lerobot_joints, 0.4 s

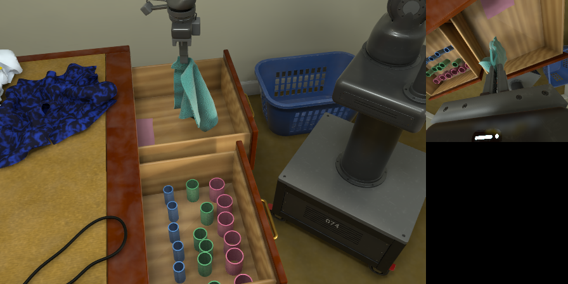R joints -14 49 54 87 -43 66 -139, 488 467 348, 1 -1 -100, 57 -82 1, 5. Camera -87 1171 977, 39 -57 -73, -83 -56 0
{"j1.pos": -13.6, "j2.pos": 49.1, "j3.pos": 54.0, "j4.pos": 86.6, "j5.pos": -43.0, "j6.pos": 66.3, "j7.pos": -138.7, "grip.pos": 4}

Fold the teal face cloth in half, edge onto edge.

{"j1.pos": -7.1, "j2.pos": 50.3, "j3.pos": 53.1, "j4.pos": 86.7, "j5.pos": -46.0, "j6.pos": 66.5, "j7.pos": -144.5, "grip.pos": 0}
